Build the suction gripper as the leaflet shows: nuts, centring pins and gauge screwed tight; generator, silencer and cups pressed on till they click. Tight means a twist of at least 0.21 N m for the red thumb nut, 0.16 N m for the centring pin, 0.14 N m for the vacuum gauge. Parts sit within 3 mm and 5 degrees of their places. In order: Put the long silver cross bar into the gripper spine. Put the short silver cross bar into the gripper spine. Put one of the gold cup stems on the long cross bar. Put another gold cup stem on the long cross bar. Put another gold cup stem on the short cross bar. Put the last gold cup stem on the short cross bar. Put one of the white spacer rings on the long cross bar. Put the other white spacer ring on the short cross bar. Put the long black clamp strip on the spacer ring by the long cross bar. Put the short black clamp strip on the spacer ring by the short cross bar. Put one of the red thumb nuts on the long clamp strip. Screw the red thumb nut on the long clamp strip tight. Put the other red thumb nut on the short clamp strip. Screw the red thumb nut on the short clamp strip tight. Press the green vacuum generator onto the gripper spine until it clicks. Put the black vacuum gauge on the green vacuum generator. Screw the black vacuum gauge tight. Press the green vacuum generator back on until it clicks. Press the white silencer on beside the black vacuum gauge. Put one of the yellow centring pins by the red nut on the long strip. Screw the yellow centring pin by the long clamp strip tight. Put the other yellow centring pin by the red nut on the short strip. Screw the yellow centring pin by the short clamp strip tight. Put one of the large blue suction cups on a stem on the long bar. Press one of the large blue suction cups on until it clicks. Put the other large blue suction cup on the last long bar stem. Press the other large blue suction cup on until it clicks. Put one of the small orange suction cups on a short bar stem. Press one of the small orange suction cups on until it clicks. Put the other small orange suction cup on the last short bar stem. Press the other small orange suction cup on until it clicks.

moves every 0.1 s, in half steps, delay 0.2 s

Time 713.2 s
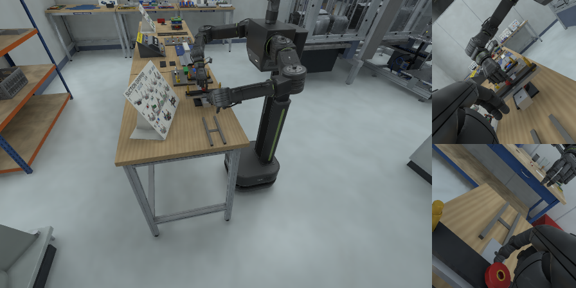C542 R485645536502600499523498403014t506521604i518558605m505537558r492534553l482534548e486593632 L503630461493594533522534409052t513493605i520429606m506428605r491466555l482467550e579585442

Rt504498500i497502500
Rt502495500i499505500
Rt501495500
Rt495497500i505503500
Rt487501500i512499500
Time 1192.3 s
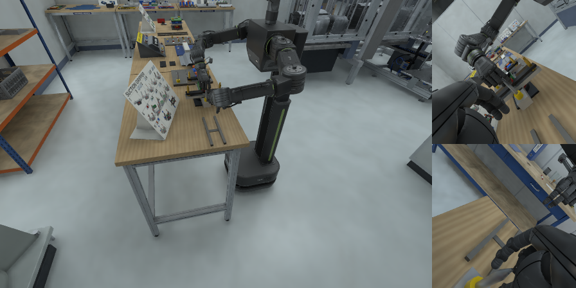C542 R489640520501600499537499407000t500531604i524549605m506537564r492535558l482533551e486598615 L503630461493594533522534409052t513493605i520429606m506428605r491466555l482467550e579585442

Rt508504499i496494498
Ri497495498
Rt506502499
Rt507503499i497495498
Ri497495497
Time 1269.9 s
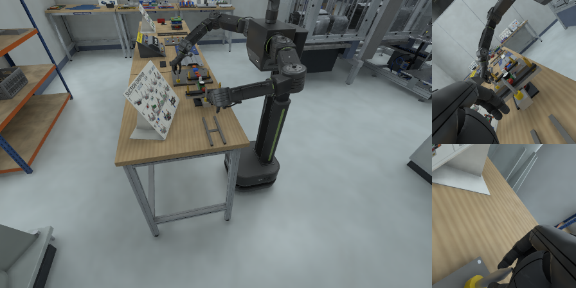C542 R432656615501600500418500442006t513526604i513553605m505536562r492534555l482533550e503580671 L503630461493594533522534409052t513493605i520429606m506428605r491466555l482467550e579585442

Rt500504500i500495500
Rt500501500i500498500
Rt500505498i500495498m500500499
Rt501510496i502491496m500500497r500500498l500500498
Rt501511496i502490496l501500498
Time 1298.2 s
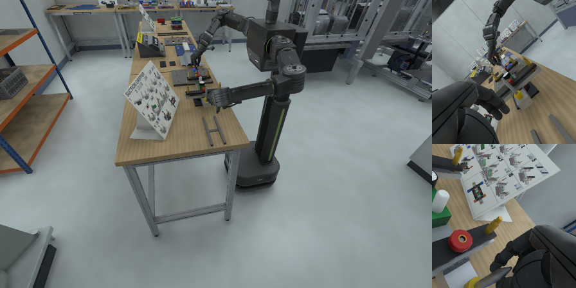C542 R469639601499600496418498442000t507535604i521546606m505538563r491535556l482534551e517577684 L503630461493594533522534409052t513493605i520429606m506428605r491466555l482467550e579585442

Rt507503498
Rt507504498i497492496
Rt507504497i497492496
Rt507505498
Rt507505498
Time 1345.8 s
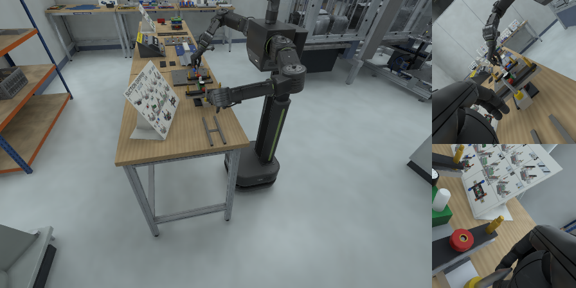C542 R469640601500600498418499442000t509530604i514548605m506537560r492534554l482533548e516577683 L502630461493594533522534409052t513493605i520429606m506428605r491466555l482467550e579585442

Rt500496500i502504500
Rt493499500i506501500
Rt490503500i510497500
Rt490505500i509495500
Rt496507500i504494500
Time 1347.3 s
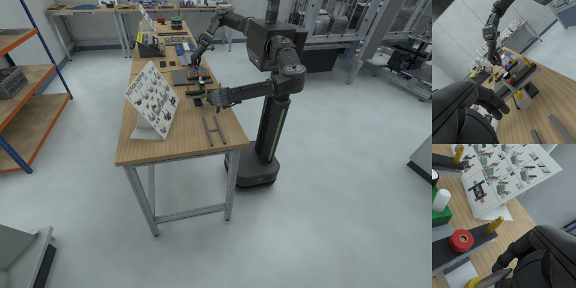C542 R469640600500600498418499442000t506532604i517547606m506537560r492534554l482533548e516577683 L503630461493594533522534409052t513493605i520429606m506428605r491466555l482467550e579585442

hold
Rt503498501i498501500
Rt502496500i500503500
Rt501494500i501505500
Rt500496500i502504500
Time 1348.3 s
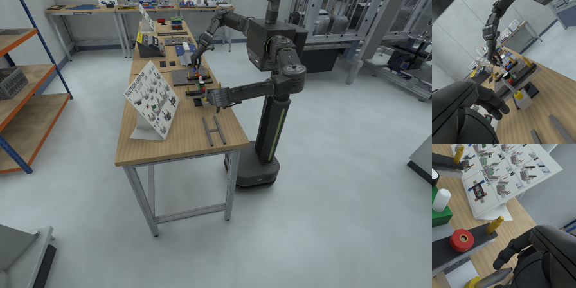C542 R469640601500600498418499442004t504527604i522551605m506537560r492534554l482533548e516577683 L503630461493594533522534409052t513493605i520429606m506428605r491466555l482467550e579585442

Rt507509499i496491498
Rt509510498i495490497
Rt509505499i496493498
hold
hold
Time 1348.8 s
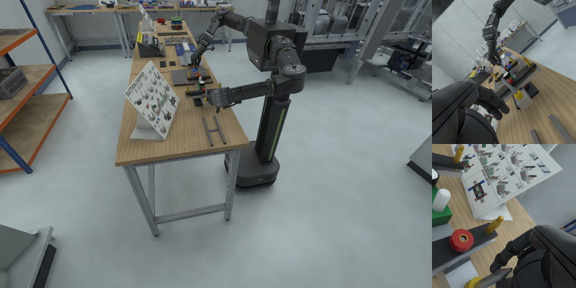C542 R469640601500600498418499442000t505534604i521545605m506537560r492534554l482533548e516577683 L503630461493594533522534409052t513493605i520429606m506428605r491466555l482467550e579585442

Ri497494497
hold
Rt508506499
hold
Rt508506498
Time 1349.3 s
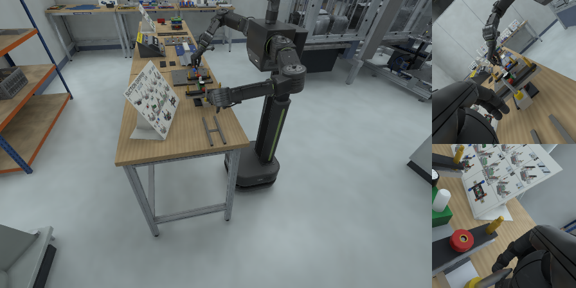C542 R469640600500600498418499442000t506532604i519547605m506537560r492534554l482533548e516577683 L503630461493594533522534409052t513493605i520429606m506428605r491466555l482467550e579585442

hold
Rt500498500i500501500
Rt498495500i502504500
hold
Rt498497500i503502500
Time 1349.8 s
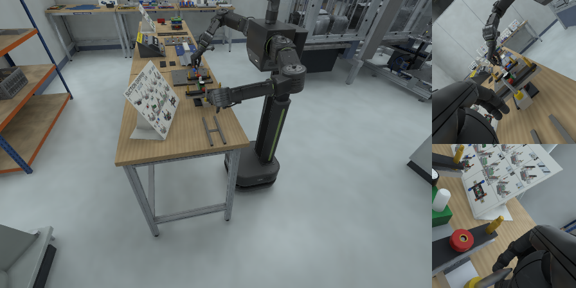C542 R469640601500600498418499442000t506530604i519549605m506537560r492534554l482533548e516577683 L503630461493594533522534409052t513493605i520429606m506428605r491466555l482467550e579585442

Rt497500500i503500500
Rt497502500i504498500
Rt497503500
Rt501505500i500496499
Rt506508499i496492498
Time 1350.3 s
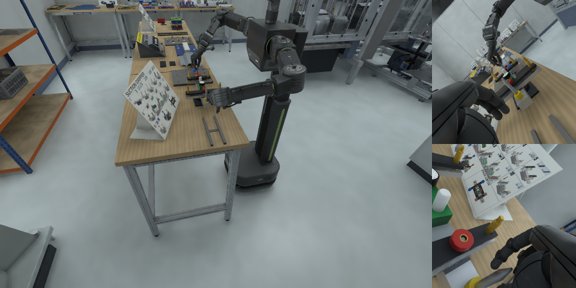C542 R469640601500600498418499442001t502529604i524549605m506537560r492534554l482533548e516577683 L503630461493594533522534409052t513493605i520429606m506428605r491466555l482467550e579585442

Rt509510499i494489497
Rt509506499i495493498
hold
hold
Ri498494498
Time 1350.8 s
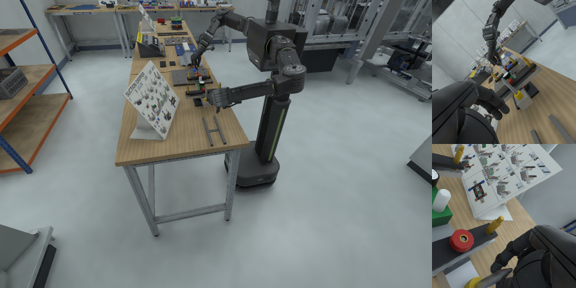C542 R469640600500600498418499442000t505533604i520546605m506537560r492534554l482533548e516577683 L503630461493594533522534409052t513493605i520429606m506428605r491466555l482467550e579585442

hold
hold
Rt507505499
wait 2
Rt506507499i499492497
Rt502503499i500496498
Rt498498500i503501499
Rt497496500i504503499
Rt499494500i502504500
Rt503494500i497505500
Rt507494500i493505500
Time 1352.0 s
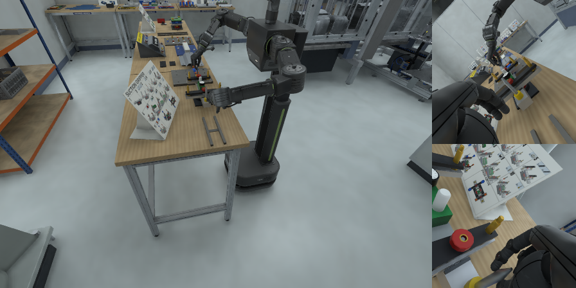C542 R470640601500600498418499442000t504530604i523549605m506537560r492534554l482533548e516577683 L503630461493594533522534409052t513493605i520429606m506428605r491466555l482467550e579585442

Rt508496500i492503500
Rt499501500i500500501
Rt502500501i497500501m500500502r500500501l500500501
Rt502500500i497500500m499500503
Rt504502500l500500502
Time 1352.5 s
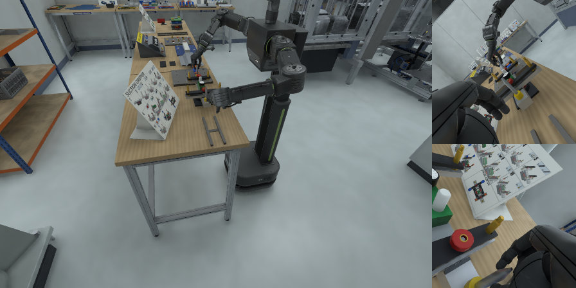C542 R469640601500600498418499442006t508526604i517553606m506537560r492534555l482533549e516577683 L503630461493594533522534409052t513493605i520429606m506428605r491466555l482467550e579585442

Rt503506500i499495500
Rt501504500i500496500
Ri500495500
Rt500499500i500494500
Rt500504499i500496499
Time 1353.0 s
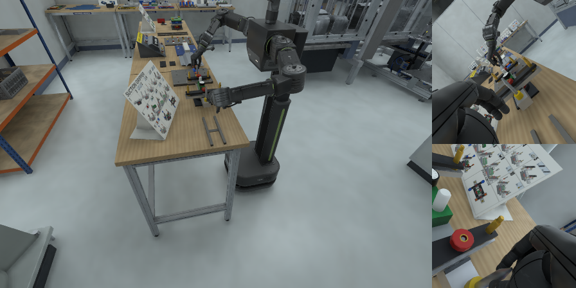C542 R470640601500600498418499442003t512528605i513550606m505537563r492534555l482533550e516577683 L503630461493594533522534409052t513493605i520429606m506428605r491466555l482467550e579585442

Rt501509497i501492497m500500498r500501498l500500498
Rt501512496i501492496m500500497r500500497
Ri501491497l501500498
Rt501511497m500500497r500500498l501500498
Rr500500498
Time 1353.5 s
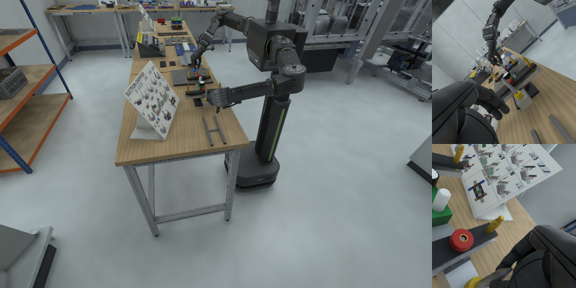C542 R470640601500600498418499442001t512529604i513549605m505537560r492534553l482533549e516577683 L503630461493594533522534409052t513493605i520429606m506428605r491466555l482467550e579585442

Rm500500497r500500498l500500498
hold
Rt502510497m500500497r500500498l500500498
hold
hold
Rm501500498r500501498l500501498
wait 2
Rm500500498r500501499l500501499
hold
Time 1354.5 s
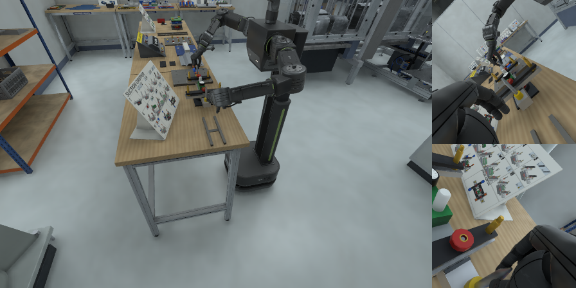C542 R470640601500600498418499442001t512529604i513548606m506538553r492535548l482535543e516577683 L503630461493594533522534409052t513493605i520429606m506428605r491466555l482467550e579585442

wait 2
Rt501506498i501494498m500500501r500500501l500500501
Rt500497500i500503500m500500502
Rt499495500i501505500m500500503r500499502l500499502
Rt496497500i504504500r500499502
Rt492500500i507500500m500500502r500499502
Rt491504500i509496500r500500502l501500501
Rt493506500i507494500m500500502l501500501
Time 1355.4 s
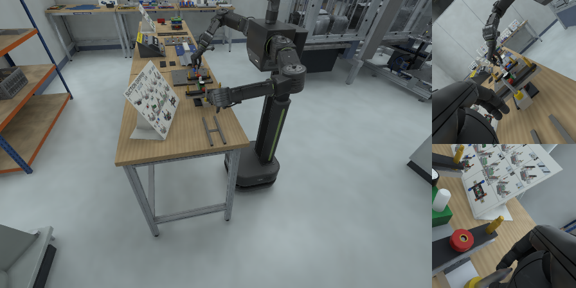C542 R469640601500600498418499442007t510525604i516553606m506538555r492534550l482534545e516577683 L503630461493594533522534409052t513493605i520429606m506428605r491466555l482467550e579585442

Rt499507500i502494500
Rt505509499i497491498r500500501l500500501
Rt508510499i494489497
Rt509506499i495493497r500500501l500500501
hold
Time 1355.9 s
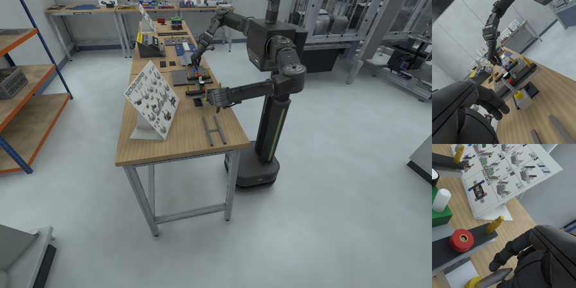C542 R469640601500600498418499442000t505533604i522545606m506537558r492534551l482534546e516577683 L503630461493594533522534409052t513493605i520429606m506428605r491466555l482467550e579585442

Rm500500501
Rt509506498i498493497
Ri497492497
hold
Rt509507497
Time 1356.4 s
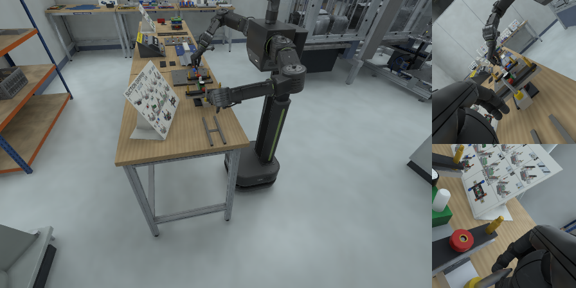C542 R469640601500600498418499442000t506533604i518547606m506537558r492534552l482534547e516577683 L503630461493594533522534409052t513493605i520429606m506428605r491466555l482467550e579585442

Ri498491497
Rt509508497
Rt506497501i498501500r500500501
Rt505494501i500504500
Rt504493501i499506500
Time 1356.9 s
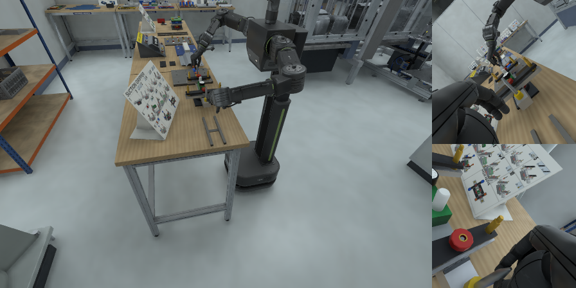C542 R469640601500600498418499442000t509532604i513547606m506537558r492534552l482534547e516577683 L502630461493594533522534409052t513493605i520429606m506428605r491466555l482467550e579585442

Rt500496500i502504500
Rt494499500i506501500
Rt490503500i509497500
Rt490505500i509495500
Rt495506499i504494499
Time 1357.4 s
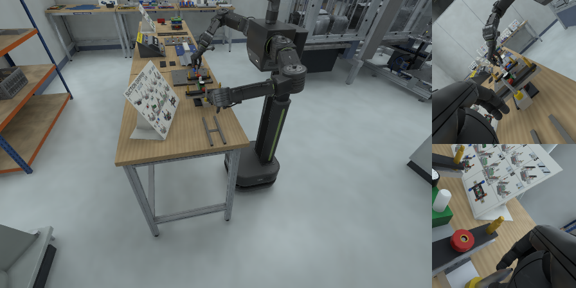C542 R470640600500600498418499442007t509525605i517553606m506538559r492534553l482534547e516577683 L503630461492594533522534409052t513493605i520429606m506428605r491466555l482467550e579585442

Rt502508499i499492498
Rt508510498i495490497
Rt509510498i495490497
Rt508505500i496493498
hold
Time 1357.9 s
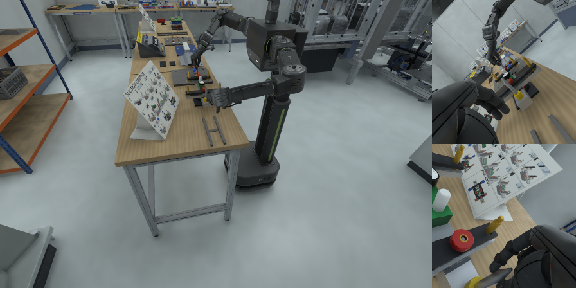C542 R469640600500600498418499442000t505534604i521545605m506538559r492534553l482534547e516577683 L503630461493594533522534409052t513493605i520429606m506428605r491466555l482467550e579585442

Rt509505499i497493497
Rt507504498i497493497
R502500504i497493497
Rt508505498
Ri498492497
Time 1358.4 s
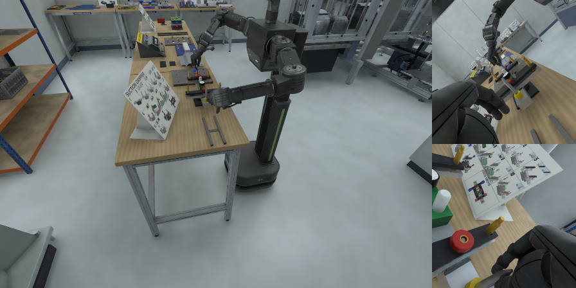C542 R469640600500600498418499442000t508534604i518546606m506538559r492534553l482534547e516577683 L503630461493594533522534409052t513493605i520429606m506428605r491466555l482467550e579585442

hold
Rt507507497
Rt503495500i498503500
Rt503492500i499506500
Rt501493501
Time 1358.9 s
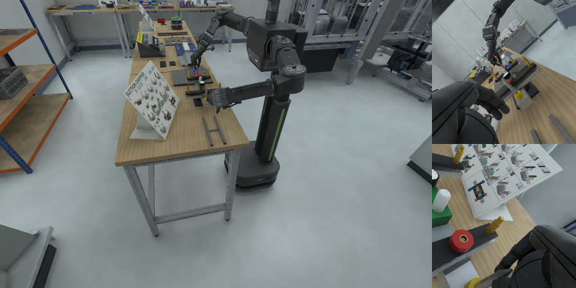C542 R469640600500600498418499442000t511532604i514547606m506538559r492534553l482534547e516577683 L503630461493594533522534409052t513493605i520429606m506428605r491466555l482467550e579585442

Rt496496501i504503500
Rt491501500i508499500
Rt489505500i509496500
Rt493506500i507494500
Rt499507500i501493499
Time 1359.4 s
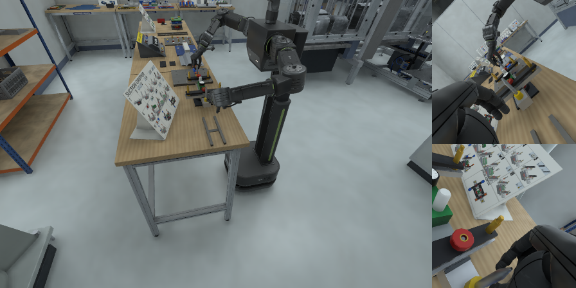C542 R470640601500600498418499442007t507525605i519552606m506538559r492534553l482534547e516577683 L503630461493594533522534409052t513493605i520429606m506428605r491466555l482467550e579585442

Rt506509499i496490498
Rt509510498i495489497
Rt509506499i496493498
hold
Rt508505499i497493497
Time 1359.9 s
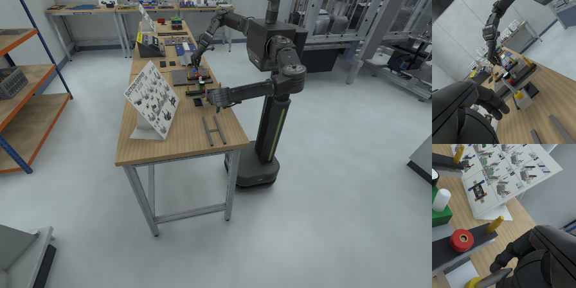C542 R469640600500600498418499442000t505534604i521545606m506538559r492534553l482534547e516577683 L503630461493594533522534409052t513493605i520429606m506428605r491466555l482467550e579585442

Ri497493496
Rt509506497i497492496
Ri496492496
Rt509507497
Ri498491497
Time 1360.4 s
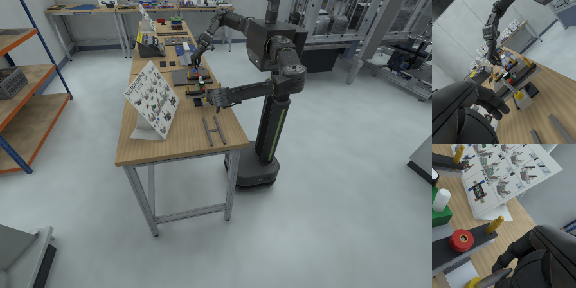C542 R469640601500600498418499442000t507532604i518547606m506538559r492534553l482534547e516577683 L503630461493594533522534409052t513493605i520429606m506428605r491466555l482467550e579585442

Rt508509497
Rt504497500i499502500
Rt504494500i499505500
Rt503493501i499505500
Rt499496500i502503500
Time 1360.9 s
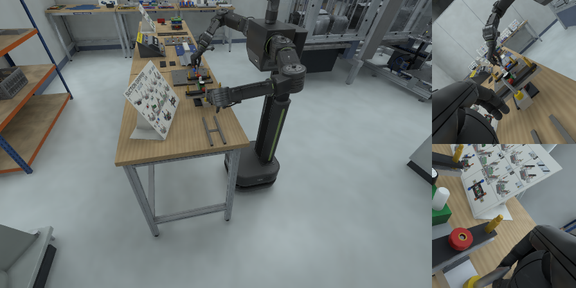C542 R469640601500600498418499442001t510530604i513549606m506538559r492534553l482534547e516577683 L502630462493594533522534409052t513493605i520429606m506428605r491466555l482467550e579585442

Rt493500500i506500500
Rt490503500i510497500
Rt491505500i509495500
Rt497507500i504494499
Rt504509499i498492498
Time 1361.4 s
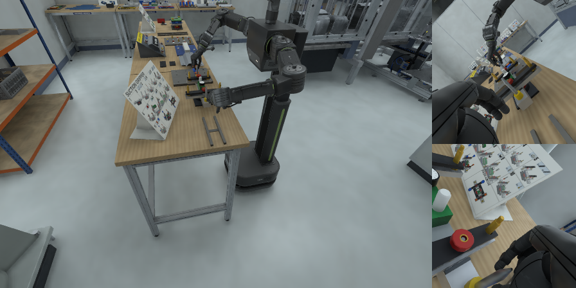C542 R469640601500600498418499442005t505526604i521551606m506538559r492534553l482534547e516577683 L503630461493594533522534409052t513493605i520429606m506428605r491466555l482467550e579585442

Rt508510499i494490497
Rt509506499i495492498
hold
Rt508505499i497493498
Rt509506499
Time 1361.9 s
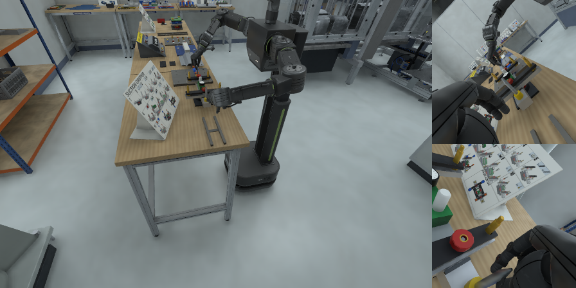C542 R469640600500600498418499442000t505533604i519546606m506538559r492534553l482534547e516577683 L503630461493594533522534409052t513493605i520429606m506428605r491466555l482467550e579585442

Rt509506498i497493497
Rt509507498
Rt509508497i498491496
hold
Rt508509497
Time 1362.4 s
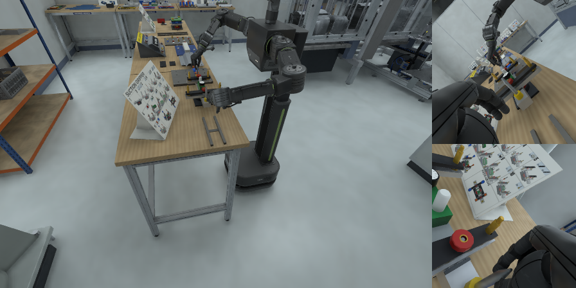C542 R469640600500600498418499442000t507531604i516547606m506538559r492534553l482534547e516577683 L503630461493594533522534409052t513493605i520429606m506428605r491466555l482467550e579585442

Rt505498500i498501500
Rt504496500i498503500
Rt504494500i498505500
Rt501496500i501504499
Rt495498500i505502500
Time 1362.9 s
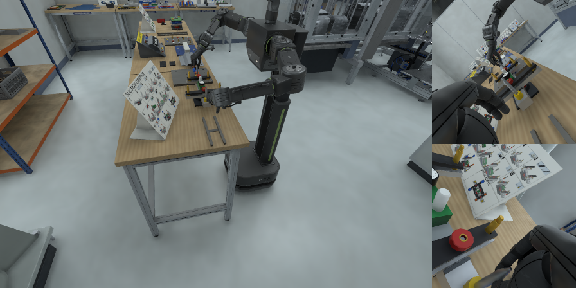C542 R469640601500600498418499442004t511527604i513550606m506538559r492534553l482534547e516577683 L503630461493594533522534409052t513493605i520429606m506428605r491466555l482467550e579585442

R502500501t491502500i509498500
Rt490505500i509495500
Rt494507500i505494500
Rt501508500i500493499
Rt507510499i496490498
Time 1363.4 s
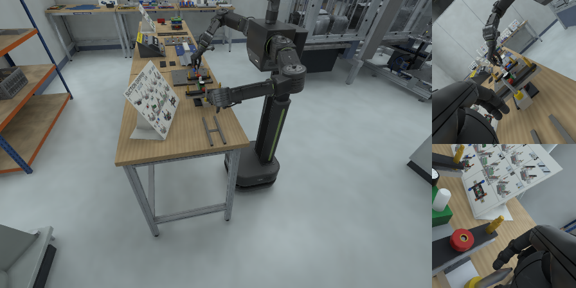C542 R469640601500600498418499442003t503527604i522550606m506538559r492534553l482534547e516577683 L503630461493594533522534409052t513493605i520429606m506428605r491466555l482467550e579585442

Rt509510499i495489497
Rt509505500i496493498
Rt508504499i496493497
hold
Rt508505498i497493497
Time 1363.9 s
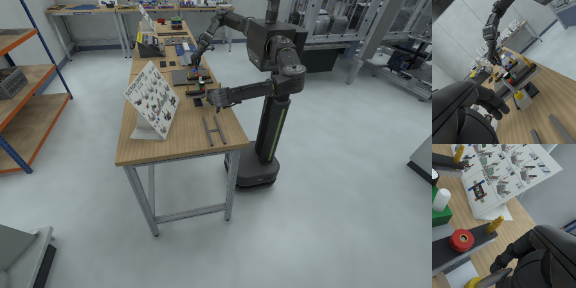C542 R469640600500600498418499442000t506534605i520546606m506538559r492534553l482534547e516577683 L503630461493594533522534409052t513493605i520429606m506428605r491466555l482467550e579585442

Rt508506498i497492497
Rt508507497
Rt508507497i497491496
Rt508508497
hold
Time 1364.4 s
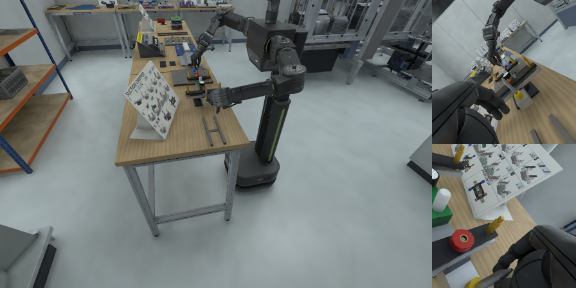C542 R469640600500600498418499442000t508532604i516547606m506538559r492534553l482534547e516577683 L503630461493594533522534409052t513493605i520429606m506428605r491466555l482467550e579585442

Rt504497500i500502500
Rt503493500i499505500
Ri500505500
Rt497496500i503503500
Rt492500500i507500500
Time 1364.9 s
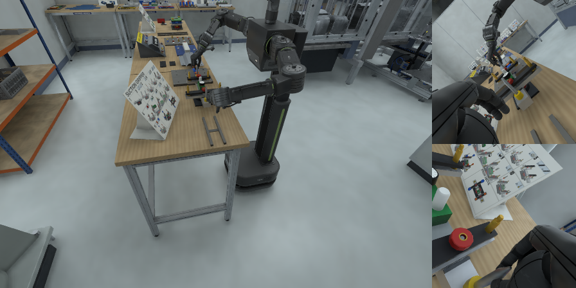C542 R469640601500600498418499442004t512527604i513551606m506538559r492534553l482534547e516577683 L503630461493594533522534409052t513493605i520429606m506428605r491466555l482467550e579585442

Rt490504500i510496500
Rt492506500i507495500
Rt498507500i502493499
Rt505509500i497491498
Rt508510499i495489497
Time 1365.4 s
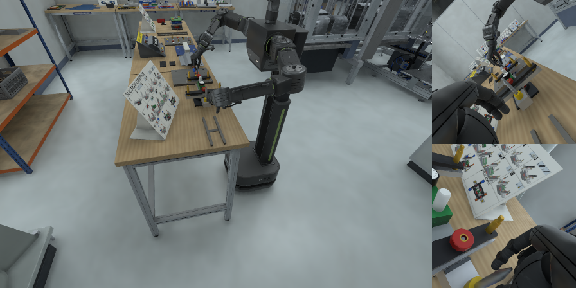C542 R469640601500600498418499442002t502529604i523549606m506538559r492534553l482534547e516577683 L503630461493594533522534409052t513493605i520429606m506428605r491466555l482467550e579585442

Rt509506500i496492498
Rt508505499
Ri497493497
Rt509506498i497493497
Ri497492497
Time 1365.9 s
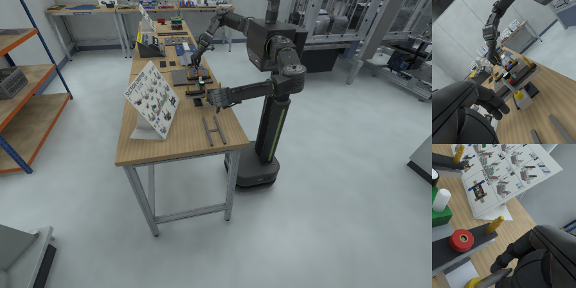C542 R469640601500600498418499442000t506533605i520546606m506538559r492534553l482534547e516577683 L503630461493594533522534409052t513493605i520429606m506428605r491466555l482467550e579585442

Rt509507497i497492496
Ri497491496
Rt509508497
hold
Rt505498500i498501500
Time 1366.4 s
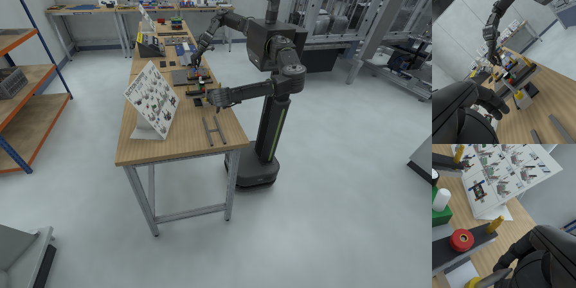C542 R469640601500600498418499442000t508531604i515548606m506538559r492534553l482534547e516577683 L503630461493594533522534409052t513493605i520429606m506428605r491466555l482467550e579585442

Rt505495500i499504500
Rt504494500i499505500
Rt500496500i502503500
Rt494499500i506501500
Rt490503500i509498500
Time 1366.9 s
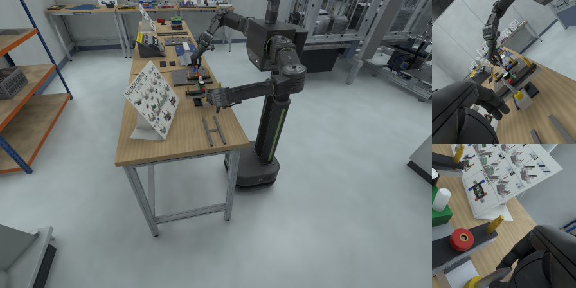C542 R470640601500600498418499442006t513526604i513552606m506538559r492534553l482534547e516577683 L503630461492594533522534409052t513493605i520429606m506428605r491466555l482467550e579585442

Rt490505500i509495500
Rt495507500i504494499
Rt502508500i498492499
Rt508510499i495490497
Rt509510498i495490497
